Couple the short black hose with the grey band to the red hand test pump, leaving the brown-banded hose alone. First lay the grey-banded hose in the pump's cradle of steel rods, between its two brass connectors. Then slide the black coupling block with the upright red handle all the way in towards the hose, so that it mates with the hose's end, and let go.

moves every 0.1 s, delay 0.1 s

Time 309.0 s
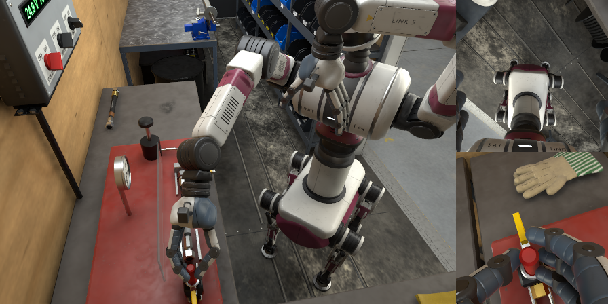C542 R482647327494568427400500508013t500482645i523503646m500513647r477509647e520587438 L552605400500600501420499559126t500576645i523426647m500426647r477426647e630558395

Rt500512495i500498499m500492497r500493497
Rt500513495m500491497r500492497
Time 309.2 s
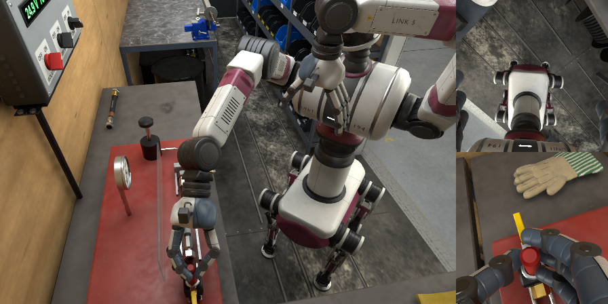C542 R482647326494568427400500508011t500484644i523498644m500513647r477509646e521587437 L552605400500600501420499559126t500576645i523426647m500426647r477426647e630558395

Rt500515493i500498499m500490496
hold
Ri500498499m500489496r500491496
R499500501
R499500502
R499500504
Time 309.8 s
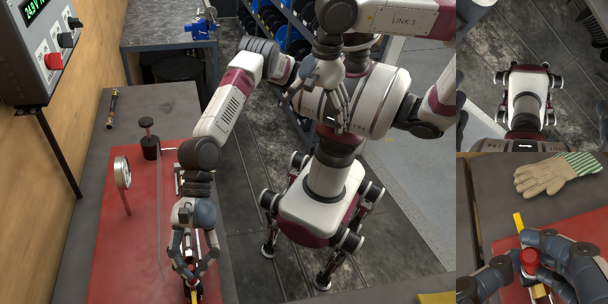C542 R482647326494568427400500508011t500484644i523497643m500512647r477509646e521587437 L552605400500600501420499559126t500576645i523426647m500426647r477426647e630558395

R499500506
R499500507
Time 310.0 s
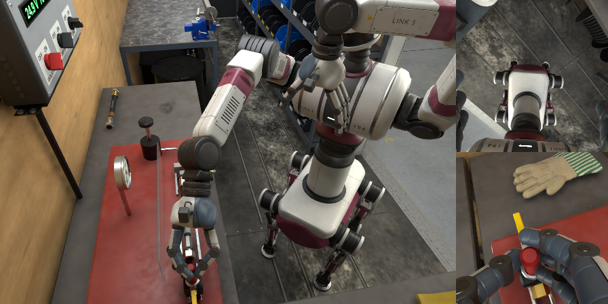C542 R482647327494568427400500508011t500484644i523497643m500512647r477509646e520586438 L552605400500600501420499559126t500576645i523426647m500426647r477426647e630557395

R499500507
R499499508
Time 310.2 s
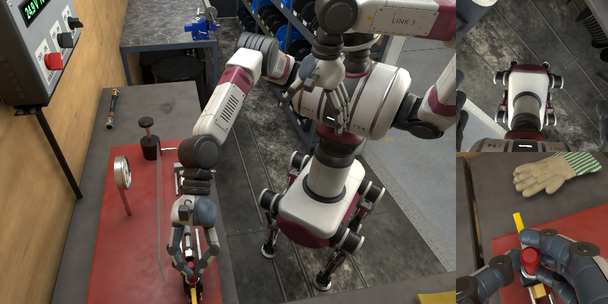C542 R482647328494568427400500508011t500484644i523497643m500512647r477509646e520585439 L552605400500600501420499559126t500576645i523426647m500426647r477426647e630557395

R499499509
R499499509
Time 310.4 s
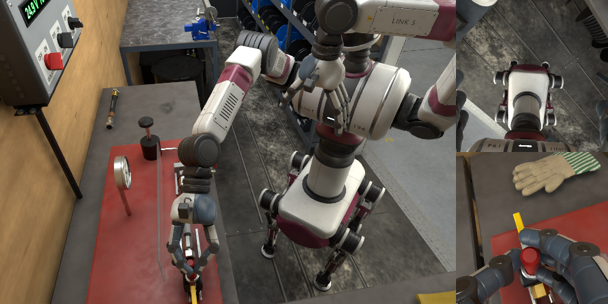C542 R482647329494568427400500508011t500484644i523497643m500512647r477509646e520584440 L552605400500600501420499559126t500576645i523426647m500426647r477426647e630558395

R499499508
R499499508
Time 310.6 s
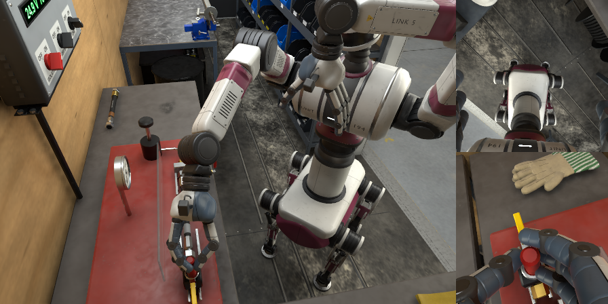C542 R481647331494568427400500508011t500484644i523497643m500512647r477509646e519583441 L552605400500600501420499559126t500576645i523426647m500426647r477426647e630558395

R499499508
R499500508
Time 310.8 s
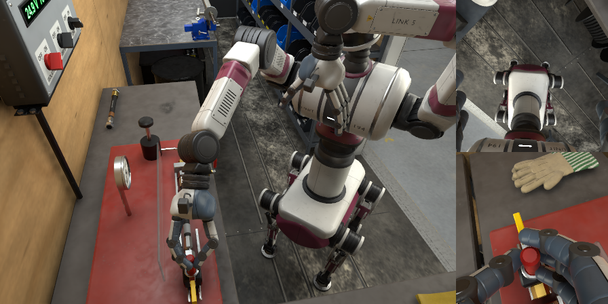C542 R481647332494568427400500508011t500484644i523497643m500512647r477509646e519582442 L552605400500600501420499559126t500576645i523426647m500426647r477426647e630558395

R499500507
R499500506
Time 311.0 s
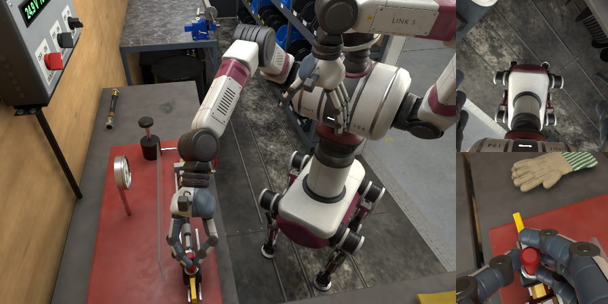C542 R481647333494568427400500508011t500484644i523497643m500512647r477509646e518581443 L552605400500600501420499559126t500576645i523426647m500426647r477426647e630557395

R499500506
R499500506
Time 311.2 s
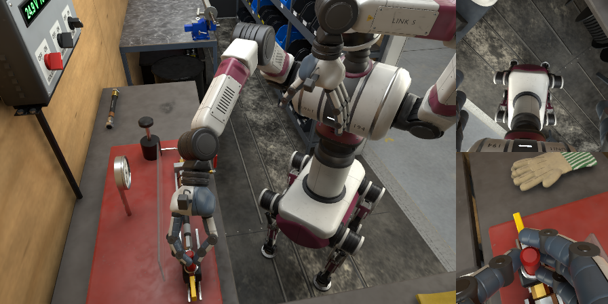C542 R481647334494568427400500508011t500484644i523497643m500512647r477509646e518581444 L552605400500600501420499559126t500576645i523426647m500426647r477426647e630557395

R499500506
R499500505
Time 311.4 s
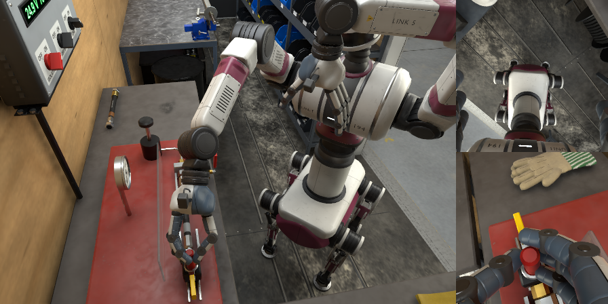C542 R481647335494568427400500508011t500484644i523497643m500512647r477509646e518580444 L552605400500600501420499559126t500576645i523426647m500426647r477426647e630558395

R499500504
hold
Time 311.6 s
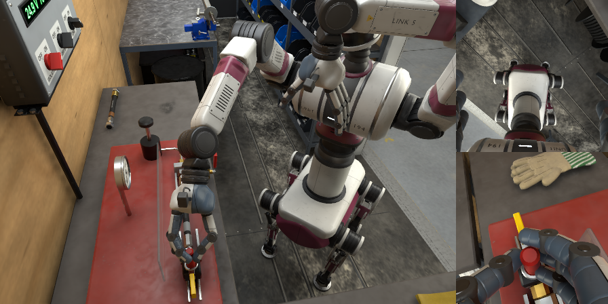C542 R481647336494568427400500508011t500484644i523497643m500512647r477509646e517580445 L552605400500600501420499559126t500576645i523426647m500426647r477426647e630558395

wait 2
R500500503
R499500504
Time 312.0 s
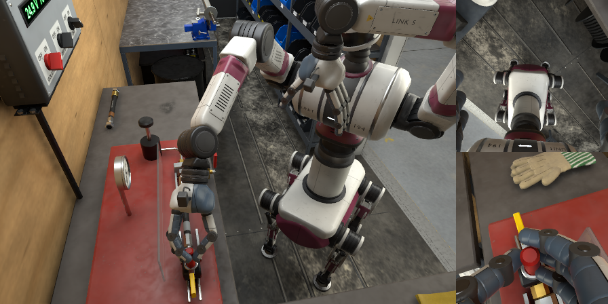C542 R481647336494568427400500508011t500484644i523497643m500512647r477509646e517579445 L552605400500600501420499559126t500576645i523426647m500426647r477426647e630558395

R499500505
R499500505t500515494i500498499
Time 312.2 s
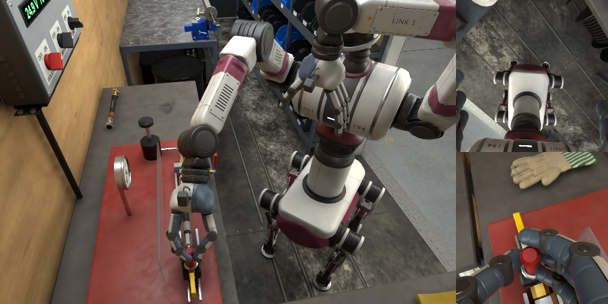C542 R481647336494568427400500508011t500484644i523497643m500512647r477509646e517579445 L552605400500600501420499559126t500576645i523426647m500426647r477426647e630558395

hold
R499500506
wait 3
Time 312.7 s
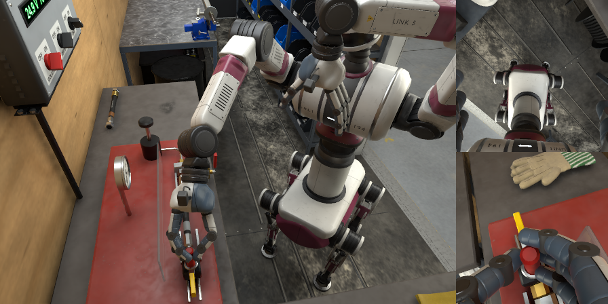C542 R481647336494568427400500508011t500483645i523497643m500512647r477509646e517579446 L552605400500600501420499559126t500576645i523426647m500426647r477426647e630557395

Rt500508497i500499500m500494498r500496499
Rt500500499i500499500m500499500r500500501
Rt500499500i500502500m500502500r500502500
Rt500498500i500503500m500503500r500503500
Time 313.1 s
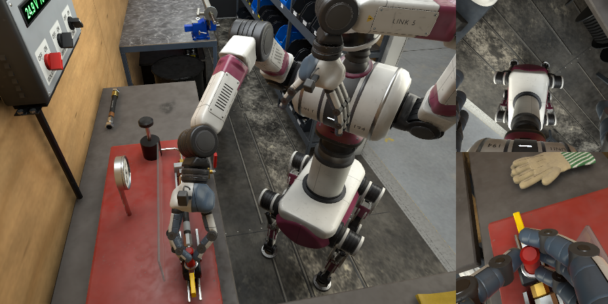C542 R481647336494568427400500508013t500483645i523498644m500513647r477509646e517579446 L552605400500600501420499559126t500576645i523426647m500426647r477426647e630557395

Rt500497499i500504499m500503499r500505499
Rt500492500i500514501m500508499r500511500
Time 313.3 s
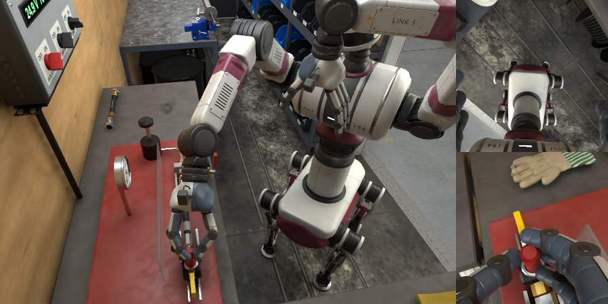C542 R481647337494568427400500508016t500481645i523499644m500515648r477509646e517579446 L552605400500600501420499559126t500576645i523426647m500426647r477426647e630557395

Rt500486500i500524501m500513499r500516500
R499500502t500490500i500524501m500511500
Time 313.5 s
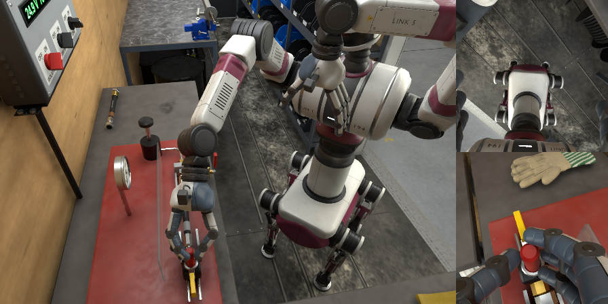C542 R481647337494568427400500508021t500479645i523504644m500517647r477514646e517579446 L552605400500600501420499559126t500576645i523426647m500426647r477426647e630558395

Rt500495500i500521501
Ri500510501r500504500
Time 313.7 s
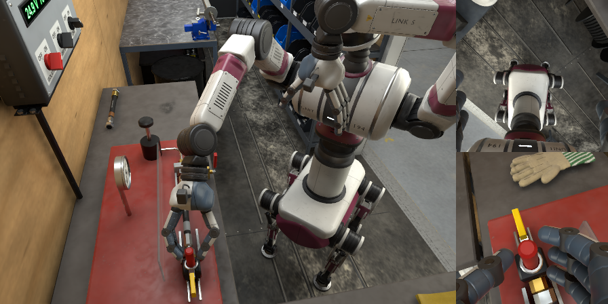C542 R480647338494568427400500508037t500471645i523519645m500526647r477524646e516578446 L552605400500600501420499559126t500576645i523426647m500426647r477426647e630558395

Ri500503501
hold
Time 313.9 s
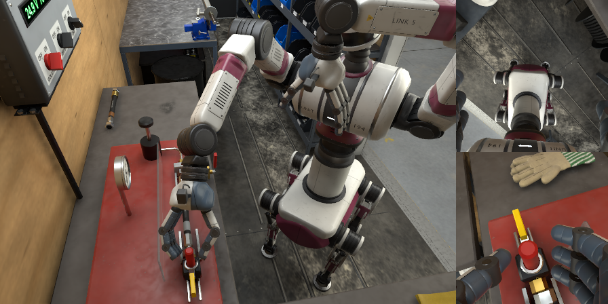C542 R480647337494568427400500508040t500470645i523529646m500528647r477527646e516579446 L552605400500600501420499559126t500576645i523426647m500426647r477426647e630558395

hold
R500497502
R500495504
